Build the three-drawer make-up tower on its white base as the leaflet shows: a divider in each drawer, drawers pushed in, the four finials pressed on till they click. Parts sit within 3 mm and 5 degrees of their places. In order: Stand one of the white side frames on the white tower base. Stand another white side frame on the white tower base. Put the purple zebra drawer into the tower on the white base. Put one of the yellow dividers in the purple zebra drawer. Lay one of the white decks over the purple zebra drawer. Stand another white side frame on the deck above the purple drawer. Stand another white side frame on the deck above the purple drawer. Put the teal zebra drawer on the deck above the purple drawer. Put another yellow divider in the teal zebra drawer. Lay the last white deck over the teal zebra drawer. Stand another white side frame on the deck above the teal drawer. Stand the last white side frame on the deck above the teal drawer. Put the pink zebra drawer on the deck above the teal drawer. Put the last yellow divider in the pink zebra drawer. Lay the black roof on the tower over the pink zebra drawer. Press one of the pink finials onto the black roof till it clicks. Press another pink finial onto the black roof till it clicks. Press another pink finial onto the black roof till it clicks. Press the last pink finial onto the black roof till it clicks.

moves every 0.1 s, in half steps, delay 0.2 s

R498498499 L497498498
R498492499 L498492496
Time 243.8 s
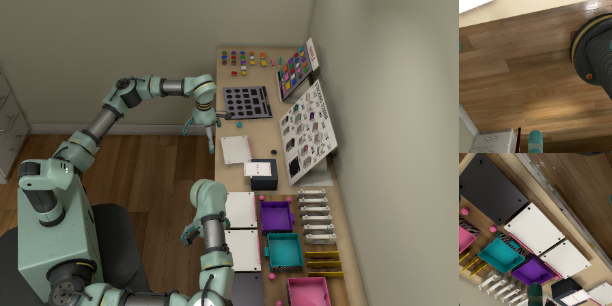C547 R493767401500600500466500594142t500418647i571541647m429541647e495728333 L484775522500600500534500406142t500582647i571459647m429459647e414728528

R497480498e501484503 L499478497e507484495
R498466496e502468501 L499464497e507468495
R498458496e502462501 L498456499e506460497
R498468496e502472501 L497468498e506470497
hold
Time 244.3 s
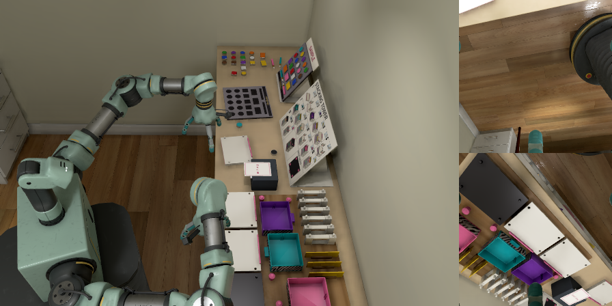C547 R493764401500600500466500594142t500418647i571541647m429541647e495726334 L484772522500600500534500406142t500582647i571459647m429459647e414726528

R498496499
hold
hold
hold
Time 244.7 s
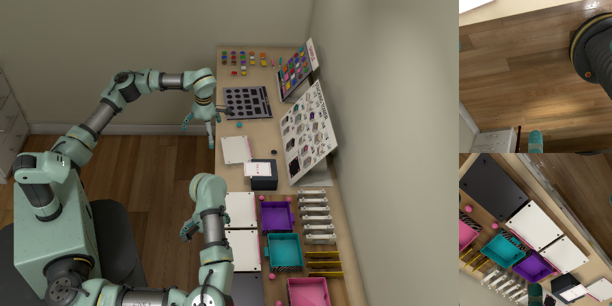C547 R493760400500600500466500594142t500418647i571541647m429541647e495722333 L483769522500600500534500406142t500582647i571459647m429459647e414722528

hold
Rt500498499i502501499m498501499
Rt500491495i508505495m492505495
Rt500482488i517510489m483510489
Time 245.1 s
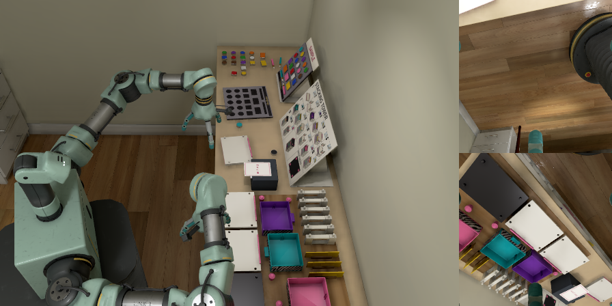C547 R493760401500600500466500594142t500418647i571541647m429541647e495722334 L483769522500600500534500406142t500582647i571459647m429459647e414722528

Rt500477483i521512484m479512484
Rt500481485i518510486m482510486
hold
hold
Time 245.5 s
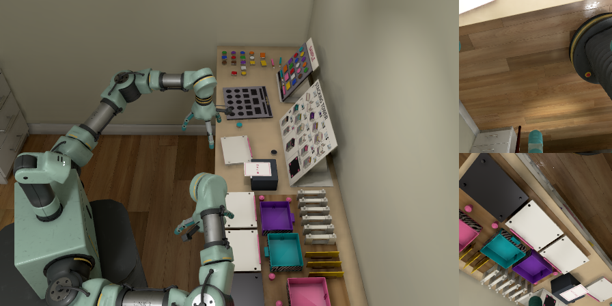C547 R493760401500600500466500594142t500398633i588551635m412551635e495722334 L484769522500600500534500406142t500582647i571459647m429459647e414722528

hold
hold
B502501503
B507504511
B514509523
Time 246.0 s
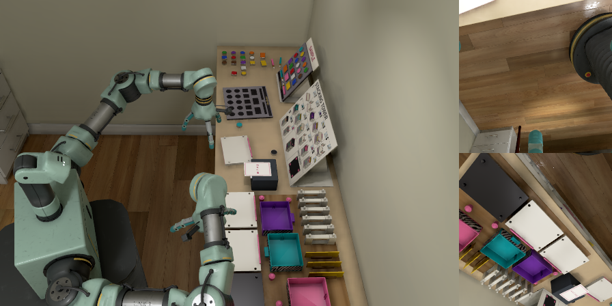C547 R493760401500600500466500594142t500391627i595555629m405555629e495722334 L483769522500600500534500406142t500582647i571459647m429459647e414722528

B521514535
B528519546
B535523557
B539527565
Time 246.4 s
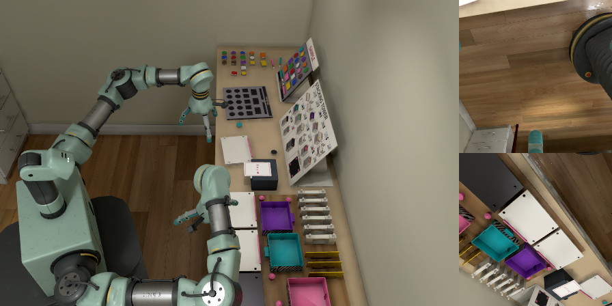C547 R496760411500600500460499592142t500391627i595555629m405555629e502722346 L479768532500600500540500408142t500582647i571459647m429459647e410722535

B543530572
B545532576
B547533579
B547533579
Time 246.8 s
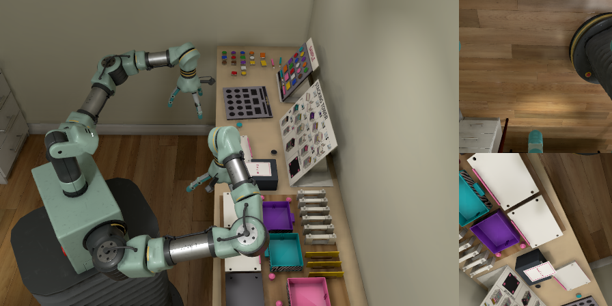C547 R502761450500600500444500583142t500391627i595555629m405555629e520722385 L464769565500600500556500417142t500582647i571459647m429459647e394722554

B546533578
B544531575
B541528569
B537525562
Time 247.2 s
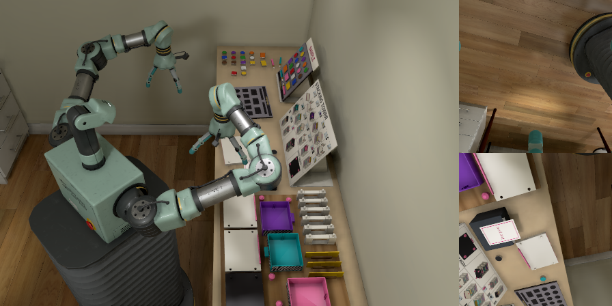C547 R500761497500600500426500568142t500391627i595555629m405555629e532722438 L435769601500600500574500432142t500582647i571459647m429459647e370722574

B531522553
B525517542
B519512530
B512507519
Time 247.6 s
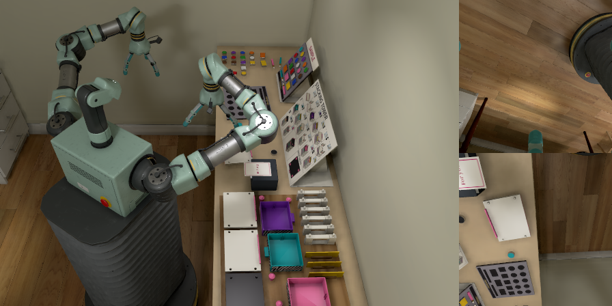C547 R489761534500600499415500553142t500391627i595555629m405555629e532722482 L407769624500600499585500447142t500582647i571459647m429459647e348722585

hold
hold
hold
hold
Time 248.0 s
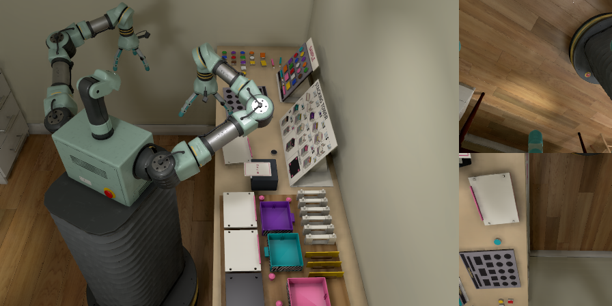C547 R484761546500600499412500547142t500391627i595555629m405555629e531722496 L396769630500600499588500453142t500582647i571459647m429459647e340722588

hold
hold
hold
hold
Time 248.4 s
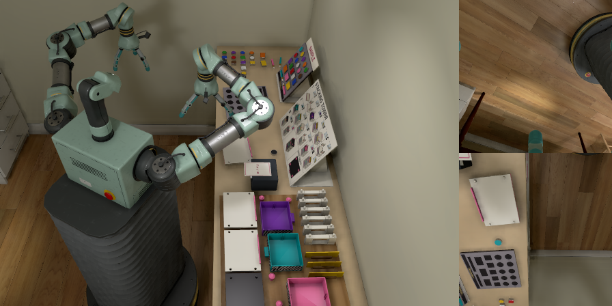C547 R484760545500600500412500547142t500391627i595555629m405555629e531722496 L397769629500600500588500453142t500582647i571459647m429459647e341722588

hold
R522508485500488500500t500506505i494497504m506497504 L500496496
R546518476500474500500t500512510i489494508m511494508
R575532462499456497500i489494507m511494507
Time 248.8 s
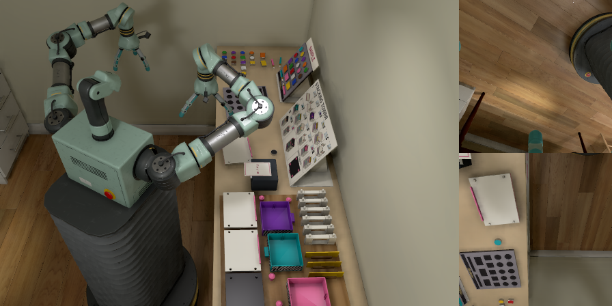C547 R484761545500600500412500547142t500391627i595555629m405555629e531722496 L397769629500600500588500453142t500582647i571459647m429459647e341722588

R594540452499444497500t500513510i490494507m510494507
R608546444499438497500t500513509i492495507m509495507
R612550442499436497500t500512508i490494508m510494508
R612550442501434498500t500511506i490494507m509495507
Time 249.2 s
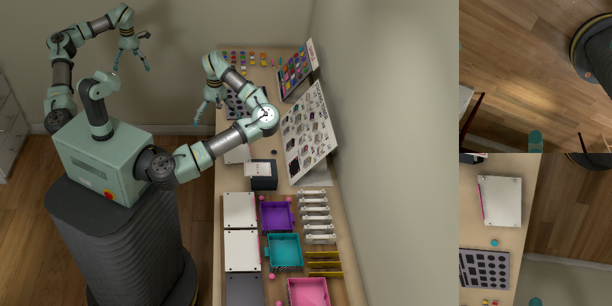C547 R495765540501600499404501526142t500403637i584548637m416548637e536724486 L397769630500600500588500453142t500582647i571459647m429459647e341722588

R611550444502432497500t500509503i488493505m511494505
R611550444502434497500t500508502i489494503m511494503
R611552444500434496500m510494502
R611552444500434496500t500503500i488494500m511493500
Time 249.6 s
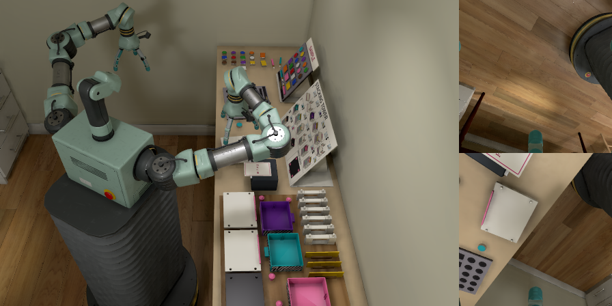C547 R515775531502600501401502487142t500418646i573542645m427542645e543728467 L397769629500600500588500453142t500582647i571459647m429459647e341722588

R611552444502434497500t500504500i489494500m510494500
R611552444502434497500t500508500i490494500m510494500
R613552443502434497500t500510500i489494500m510494500
R611552444502432497500t500509500i489493500m511494500
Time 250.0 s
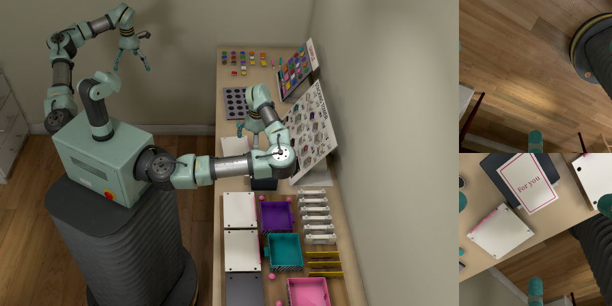C547 R535784521503600502414504449125t500424647i559534646m441534647e546734451 L397769629500600500588500453142t500582647i571459647m429459647e341722588

R611552444502432497500t500508500i489494500m510494500
R610552445504432498500t500508500i489494500m510494500
R611552444504434498500t500509500i489494500m511494500
R611552444504434498500t500509500i490494500m511494500
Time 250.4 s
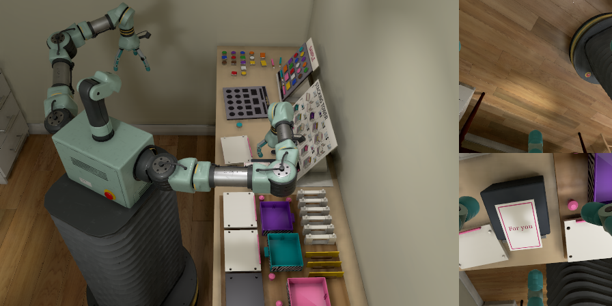C547 R555794511502600505442505419099t500435647i547527646m453527647e546739438 L397769629500600500588500453142t500582647i571459647m429459647e341722588

R608552444504436498500t500510500i490494500m511494500
R601548449504438498500t500510500i490494500m510494500
R591542458504446498500t500509500i490494500m511494500
R576534472502464497500t500511500i491495500m509495500
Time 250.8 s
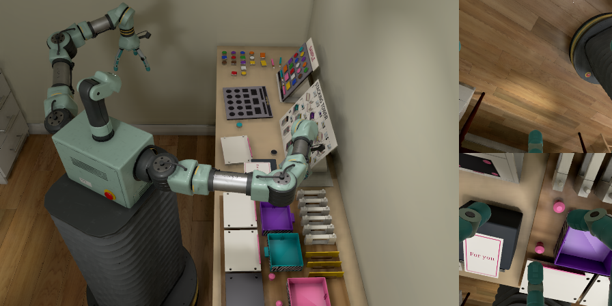C547 R575804502500600507478507403074t500446647i535520647m465520647e545742433 L397769629500600500588500453142t500582647i571459647m429459647e341722588

R564530486t500512500i496497500m505497500
R546532496499494497500t500512500i497498500m503498500
R531540499t500513500
R514548499t500504498i493496498m506496498
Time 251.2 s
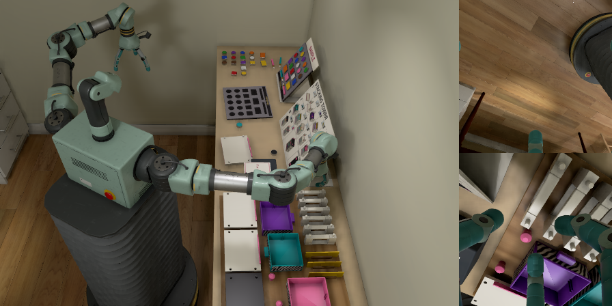C547 R590812496499600509502509400049t500460647i525514647m475514647e546744437 L397769629500600500588500453142t500582647i571459647m429459647e341722588

R504548498501500498500t500513495i482490492m518490492
R498532499t500504499i497498499m503498499
Rt500511497i492495496m509495496
Rt500497502i510506504m490506504 L497498498
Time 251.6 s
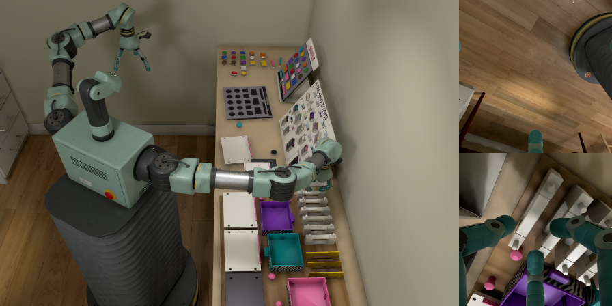C547 R595820496499600508503508400031t500471645i518510645m482510645e546747441 L397769629500600500588500453142t500582647i571459647m429459647e341722588

Rt500497502
hold
hold
Ri502501501
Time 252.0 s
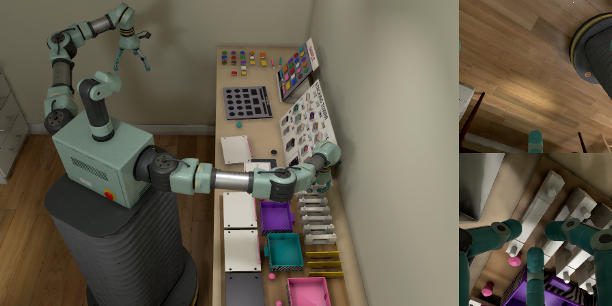C547 R595822496499600509503509400030t500475645i519511645m481511645e546748441 L397769629500600500588500453142t500582647i571459647m429459647e341722588

R496494500
R494492499
hold
hold
hold
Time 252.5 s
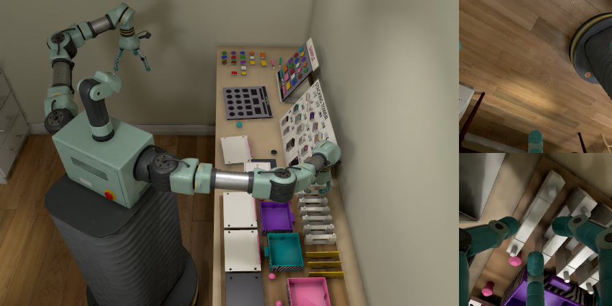C547 R595822496500600509503509400037t500473647i523514647m477513646e546748441 L397769629500600500588500453142t500582647i571459647m429459647e341722588

R495512501
R494528503e502506517
R494536503
R496532502
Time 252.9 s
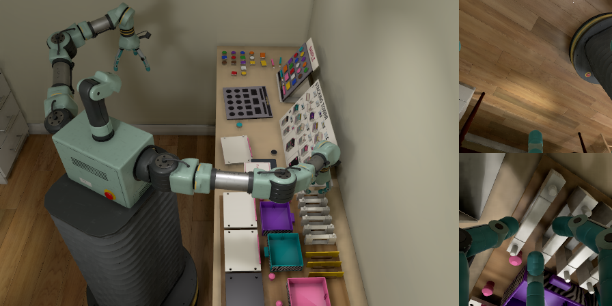C547 R594823496499600509503509400037t500473647i523514647m477513646e546748441 L397769629500600500588500453142t500582647i571459647m429459647e341722588

R497528498
R497524498
R497514498
hold
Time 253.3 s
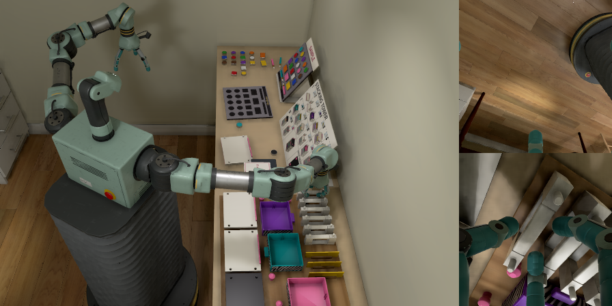C547 R594829497499600509503509400037t500473647i523514647m477513646e546750443 L397769629500600500588500453142t500582647i571459647m429459647e341722588

hold
hold
Rt500504500i496498500m503498500
Rt500505500i495497500m504498500
Rt500505500m504498500
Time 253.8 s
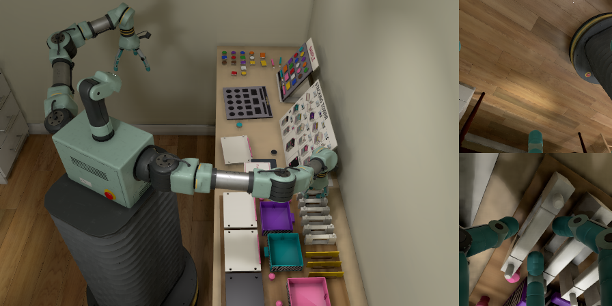C547 R594831497499600509503509400037t500473646i523514647m477513646e546751443 L397769629500600500588500453142t500582647i571459647m429459647e341722588

Rt500505500i495497500m504498500
Rt500505500i495497500m504498500
Rt500505500i495497500m504498500
R498494499t500499500i499499500m504497500
